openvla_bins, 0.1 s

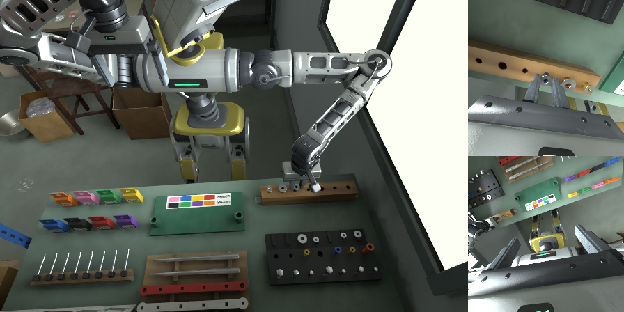R -206 -162 552, 6 59 81, -100 -2 9, 110. L 214 102 890, 6 59 81, -100 7 3, 23. Base. Camera 881, -6 -59 -81

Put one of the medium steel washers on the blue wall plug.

128 128 128 128 128 128 255 128 129 128 128 128 128 0 128 128 128
